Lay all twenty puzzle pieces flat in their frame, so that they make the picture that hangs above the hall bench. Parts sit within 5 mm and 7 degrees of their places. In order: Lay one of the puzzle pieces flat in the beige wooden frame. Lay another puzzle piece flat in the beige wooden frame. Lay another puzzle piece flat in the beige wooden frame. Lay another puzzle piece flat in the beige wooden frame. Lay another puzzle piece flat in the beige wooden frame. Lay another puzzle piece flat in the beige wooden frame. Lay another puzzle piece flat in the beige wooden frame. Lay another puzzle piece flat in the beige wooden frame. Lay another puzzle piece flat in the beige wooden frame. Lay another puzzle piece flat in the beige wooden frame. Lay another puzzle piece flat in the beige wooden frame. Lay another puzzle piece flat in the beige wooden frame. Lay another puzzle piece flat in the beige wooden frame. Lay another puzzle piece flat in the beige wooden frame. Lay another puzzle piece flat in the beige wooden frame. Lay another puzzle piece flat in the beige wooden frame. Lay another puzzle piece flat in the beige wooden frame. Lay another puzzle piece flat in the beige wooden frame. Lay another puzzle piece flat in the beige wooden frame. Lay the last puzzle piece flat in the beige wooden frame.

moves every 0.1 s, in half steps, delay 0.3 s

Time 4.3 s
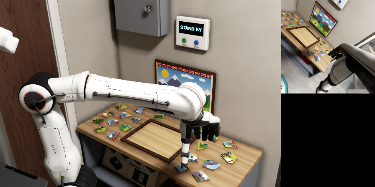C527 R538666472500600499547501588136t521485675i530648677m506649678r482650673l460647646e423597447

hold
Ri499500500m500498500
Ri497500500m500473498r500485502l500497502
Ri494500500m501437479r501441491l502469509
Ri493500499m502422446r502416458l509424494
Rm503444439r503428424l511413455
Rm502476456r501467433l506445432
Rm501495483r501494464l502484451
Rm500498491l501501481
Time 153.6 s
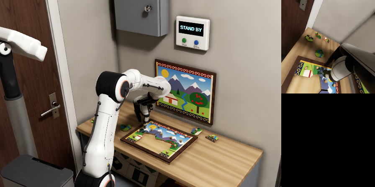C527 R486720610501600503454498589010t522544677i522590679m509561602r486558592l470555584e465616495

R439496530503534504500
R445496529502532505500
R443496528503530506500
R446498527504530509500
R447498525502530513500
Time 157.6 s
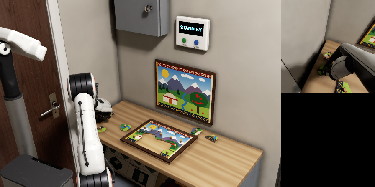C527 R426732641476593528569496572000t522551677i523581680m509562605r486557594l470556584e439622509

Ri502489497l501500496
Rm500500495r500500496l501501496
R500500496i501491497m500500495r500500496l501501496
R500498496r500500496
R499494497m500500496r500501496l500501497
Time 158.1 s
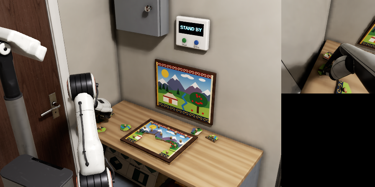C527 R426733641476593528569496572000t522551676i523579679m509561601r486557590l470556581e439622509

R501486498t500506499i501493498m500500496r500501496l500501497
R502472497t500505499i501495499m500501497r500502498l500501498
R507462495497498496500m500500499l500500501
R523456483491488488500t501506499m500500501r499501501
R540456470484476480500m500500502
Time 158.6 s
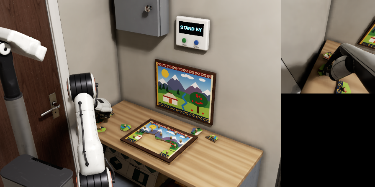C527 R426731641476593528569496572000t521550677i523578679m509562595r486558584l470558576e439621508

R558460457479468472500
R571468446476464468500
R578478438482460471500t501507498
R582486436488460477500t501508498i501493498m500500499
R572492444493468487500m500500498r500501499l501500499
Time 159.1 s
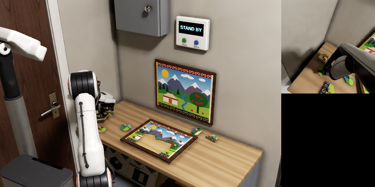C527 R437721633490599512553495585000t521550677i523579679m509562596r485559585l469558577e444616499

R557496456497474496500i501492497m500500497r500501498l501500498
R549498461498476499500r500501497l501501498
R548496463498478499500m500501498l500501498
R547496465500480500500t502508498i501493498
R545496465499482502500
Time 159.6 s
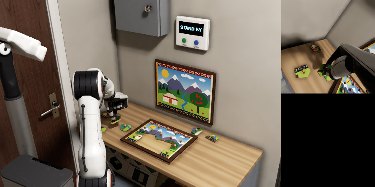C527 R454718620502600504526496597000t521551677i523579679m509563594r486559584l469558576e449612489

R542496466499482502500
R542494466500480500500
R545498465498480499500
R547498465500478500500
R547498465499478502500
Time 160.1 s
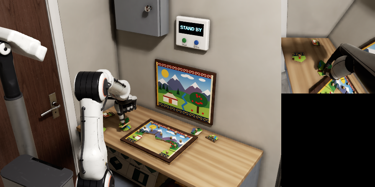C527 R468717610501600504505496600000t521551677i523579679m509564592r486560582l469559574e453610481

R555498460499476502500
R566500452500470500500
R574504445500466500500
R581506442497464501500
R584506439494462506500
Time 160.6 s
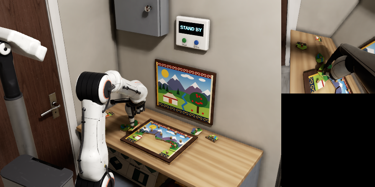C527 R481717600500600505483495598000t522551677i523579679m509564592r486560582l469559574e457609478

R590508438489460515500
R591510439483462522500
R588514446477464528500
R578516450473466531500
R567526457474470527500
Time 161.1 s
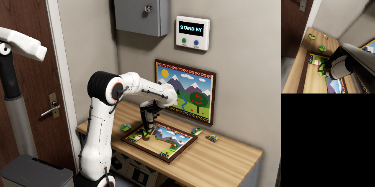C527 R503718584492600502450495586000t522551677i523579679m509564592r486560582l469559574e472614486

R549534470477476521500
R526532482482486513500
R508526491
R498514495496498500500t502507498i501494498r500501499
Ri501495498
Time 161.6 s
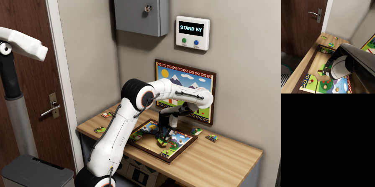C527 R519723574473594481431494572000t522551677i523579679m509564592r486560582l469559574e492629499

Rt501505498m500499502r500500501l501499501
R498500499i500495499m500499503r500499503l501499502
Rt501506499m500499503l501499503
R498498499497504498500t501506499r500499502
R499498502492508493500
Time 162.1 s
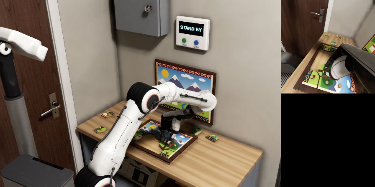C527 R520727572472593477429496570000t522550677i523579679m509563593r486560582l469558575e495632502

R496498503491510492500
R497498501491512492500t499502500i501496499m500500501r500500501
R498502499494508494500t499502500
R498506499t499502499i501496499
R500508500t499504499i500495499m500500499r500500499
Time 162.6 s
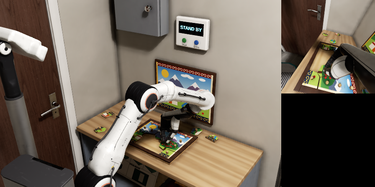C527 R519727573474592473433503574000t523555676i523575678m509562595r486559585l470557577e493631501

R503508499t499505498i500495498m500500498r500501498l500500499
R505508498i501495498m500500497r500501497l500501498
R506510497m500501497l500501498
R506510497r499501498l501501498
Rt499504499i500496499l500500499
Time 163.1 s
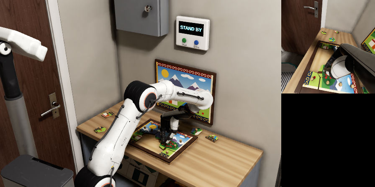C527 R520728573474592472435505576000t522555676i524573678m509562595r486559584l469557577e493631502

Rt500501500i500498500r500500499
Rt500499500i499500500m500499501r501499501l500500501
Rt500499500i500501500
Rt500498500i500502500r500500501
R503508495t500497500i500502500
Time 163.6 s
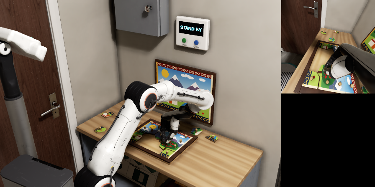C527 R520728573474592472435505576000t523555676i524573678m509563592r486560582l469558575e493631502

R503506495t499495500i499505499m500500501
R500498496t499488500i498515500m500498504r500499503l501498504
R500488496t499491500i497516499m500497506l501498505
R486470504501508498500t499496500m500497506l500500504
R467458514505516496500i499502500m500499505r500500503l500500504
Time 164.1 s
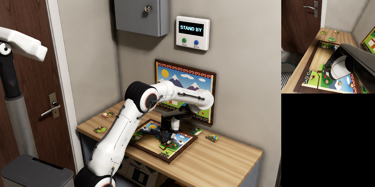C527 R521729573474592472435505576000t522551676i523578678m509562594r486559583l469558576e494631502

R437462527509528491500i500498501
R414476539511538488500m500501503r500500503
R397484545511542488500i500497500r500500503l501499502
R391486547512544486500
R392490545511546485500i500499500m499501502r499500503
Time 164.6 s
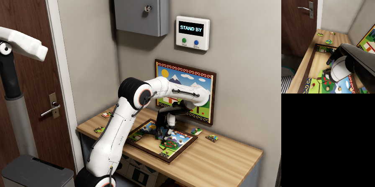C527 R511722578474594479448505586009t521544676i522591678m509559602r486558589l469557582e481620494

R393490548511546485500m499501502r500499502
R404494545510540487500m499502502r500499502l500500501
R418496536508534491500
R425498531506530490500
R440496526505524491500
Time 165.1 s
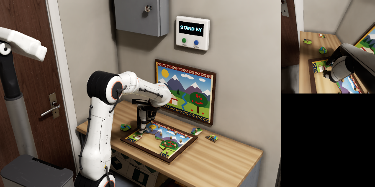C527 R484719592481598495488502599009t521545676i522589678m509561605r486558593l470556584e459610480

R452496521504518493500
R462498515503514495500
R463498516502514497500
R463498516502514497500
R464500514502514497500
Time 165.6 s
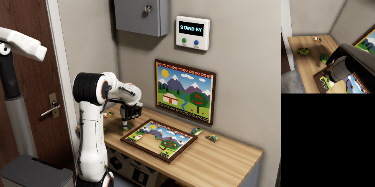C527 R468719600489599501512500599010t521545676i522589678m508562605r486557593l469556585e453608475

R464500514502516497500
R463500516500516496500
R463500516500514496500
R464500514500514496500
R464500514500516496500
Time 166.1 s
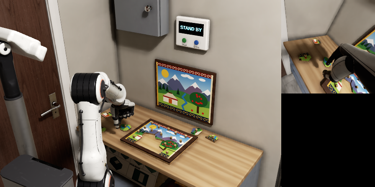C527 R458720604492600504526498597010t521545676i522589678m508562605r486557593l469556585e450609477

R463500516502516497500
R447504525500522496500
R425508536497530494500
R420508540498532492500
R438510534499530493500
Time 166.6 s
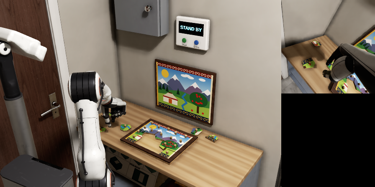C527 R449720609496600505538497592010t521545676i522589678m508562605r486557593l469556585e448609480

R461514520500520496500
R484518507498508499500
R498516499
R501508498
hold
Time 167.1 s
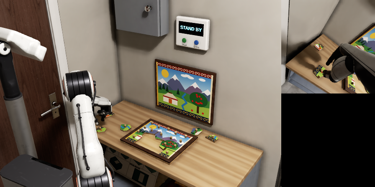C527 R432723618503600503561496579010t521545676i522589678m508562605r486557593l469556585e438615497

hold
hold
R508490493500502500500
R520482488500504500500
R546476475500506500500
R571474459500510500500
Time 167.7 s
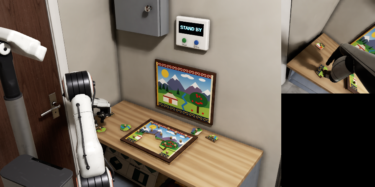C527 R432725617503600502561496579010t521545676i522589678m508562605r486557593l469556585e438615497

R585478451502512501500
R591484448500514500500
R594488447498514499500
R595490445499514497500
R596494444499514497500
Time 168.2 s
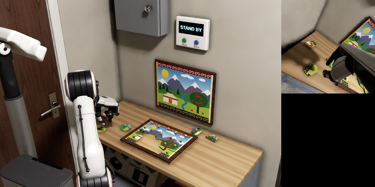C527 R449720608503600503568496573010t521545676i522589678m508562605r486557593l469556585e445611485

R593496444498514499500
R593498444498514499500
R597500445499514497500
R594502447499512497500
R596504448499514497500
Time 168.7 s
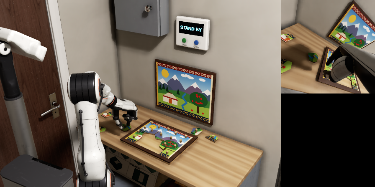C527 R475718594503600502577497564010t521545676i522589678m508562605r486557593l469556585e449608473

R596506451499514497500
R599510450499514497500
R597508449499514497500
R589506451499514497500
R571502464499512497500
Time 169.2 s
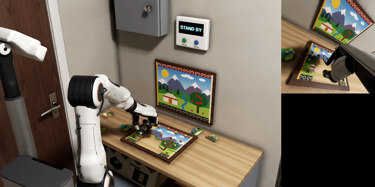C527 R501719579503600502584497554010t521545676i522589678m508562605r486557593l469556585e451607467

R548502476499508497500
R525508489
R508514498
R499510502
hold
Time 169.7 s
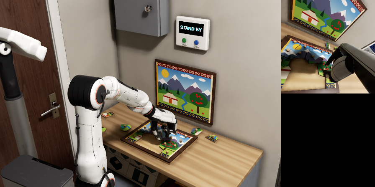C527 R520721569503600501589497546010t521545676i522589678m508562605r486557593l469556585e452607468

hold
hold
hold
R500500500
hold
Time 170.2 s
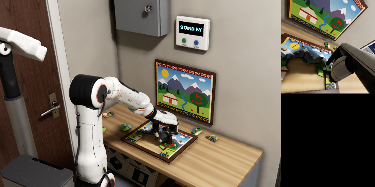C527 R521723570504600501589496546010t521545676i522589678m508562605r486557593l469556585e453608469

hold
hold
R501514498
R501528498t500501501i500497500
R501530498t500504500i500494500
R502522497t500504500
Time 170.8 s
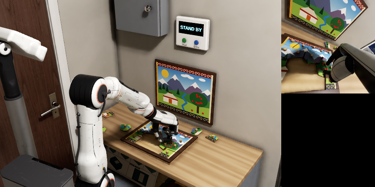C527 R521724570504600501589496546010t521545676i522589678m508562605r486557593l469556585e453608470

R502512497t500505500i501494500
R501504498t500504500i501494500
Rt500504500i501494500
Rt500505500i500499500
Rt500501500i500497499
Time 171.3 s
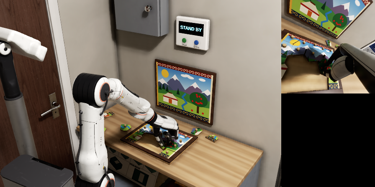C527 R521730570504600501589496546001t521549677i523582679m508562605r486557593l469556585e454608472

Rt501504499i501493498m500500499r500500499l501500499
Rt500506498i501490497m501499495r500500496l501500496
hold
Rt500507498m500500495r500500496l501501496
R501498498t501507498m500500495r500500496l501501496
R501492498r500500496
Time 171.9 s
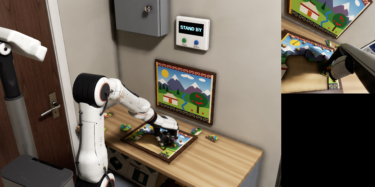C527 R521730570504600501589496546000t521551677i523579679m509561602r486557590l470556582e454608472

R500484500500502500500m500500496r500501496l500501497
R499474502500506500500t500505498i501494498m500500496r499501497l500501497
R499468502500510500500t500504499m500501498r499502498l500501498
R500478500500516500500i501495499r499501500l500499500
R500494500500520500500t501506499m500500501r500501501l500499501
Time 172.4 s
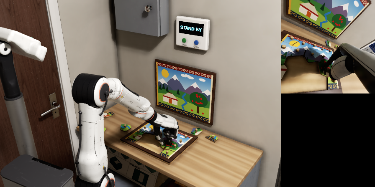C527 R521728570504600501589496545000t521551677i523579679m509562596r486558585l470557577e454608472

R500508500500514500500t501507498
R498514499i501493498
R499510497i501494498r500500499
Rt500505499r499500500
Rm500500501
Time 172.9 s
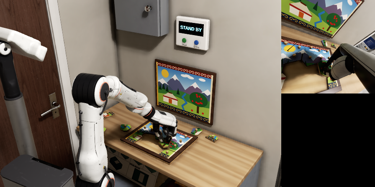C527 R521726570504600501594496532000t521551677i523579679m509562595r486559585l469557577e454608473

Rr500500501l501500501
R501500498500502500500
R502500497500504500500
R501502494500506500500
R500504496
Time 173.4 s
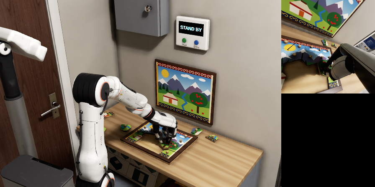C527 R521726570504600500595496532000t521550677i523579679m509562596r486559585l469557578e454608473

R499506497500502500500
R501508498
R501508498
R504506497
R505504498
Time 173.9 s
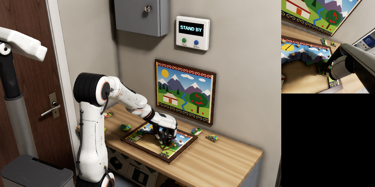C527 R521728569504600500596496529000t521550677i523579679m509562596r486559586l470557578e455608475

R507502499
R507502499
R504502500t501506498i500496499
R500502500t501505499i500497499
Rt500502500i500499500
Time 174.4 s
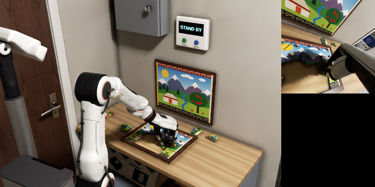C527 R523729569504600500596496529000t521550677i523578679m509562596r486559586l470557578e455609476

R501498498t500499500i500501500
Ri500502500
Rt500498500i500502500
Rt500498500i500503500
R499496497t500495500i499507500m500500501r500500501l500500501
R499490497t501492499i499509499m500500503r500500503l500500502
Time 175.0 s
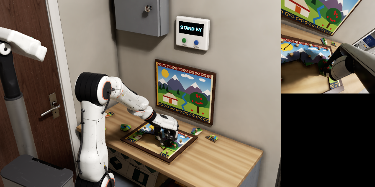C527 R523730569504600500596496529002t520548677i523580679m509562596r486559586l470557578e455609476

R496480500t501496499
R485468506t501500500i499504500m500500503r500500503l500500502
R470462513502500501500i499501500m500500503r500500503l500500502
R443466528503498502500t500502500m500500503r500500503l500500502
R420478540505496503500i500499500m499500503r500500503l501500502
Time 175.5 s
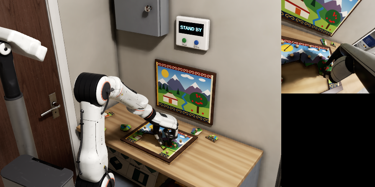C527 R521726570504600500596496529012t521542676i522589678m509562600r486559589l469557580e454608474

R411486544505498503500m499500503r500499502l501500502
R408490545505498503500m500500503r500499502
R409490548505496503500l500499501
R409492548507496504500r500499501l500499501
R409496548506496506500
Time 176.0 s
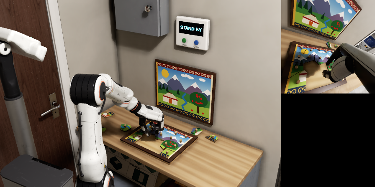C527 R500720581503600505595495530010t521544677i522589678m509562604r486558593l470557583e451608473

R410498546506496506500l501499501
R407500547506496506500
R406502546504496505500
R407504547505496503500
R406506548507496504500
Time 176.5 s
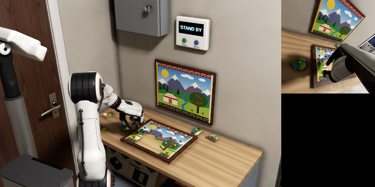C527 R475718594501599511594495533010t521544676i522589678m509562605r486557594l470555585e448609480

R405510548507496504500
R406510546506496506500
R407510544506496506500
R415508542507498504500
R436510533507498504500
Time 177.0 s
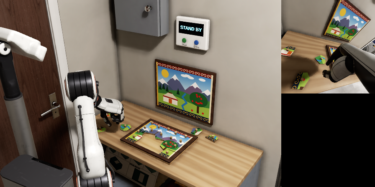C527 R451720606500599515594495535010t521544676i522589678m509562605r486557594l470555585e442612489

R456512521
R480516507
R496516500
R502510497
R502502497502498501500
